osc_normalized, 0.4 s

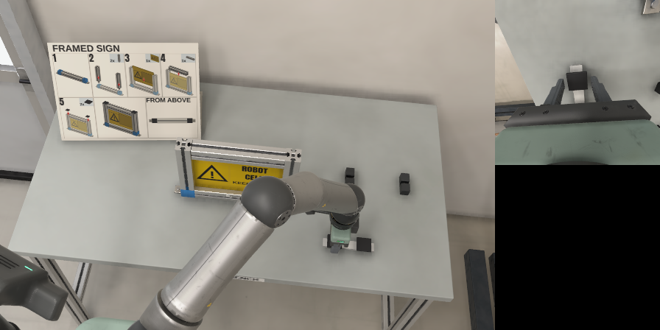R 440 -398 31, 0 -1 -100, 100 -1 0, 52. Camera -268 -197 1475, 54 4 -84, 10 -99 2

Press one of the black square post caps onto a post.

[-0.003, 0.003, -0.023, 0.000, 0.000, 0.000, 0.06]
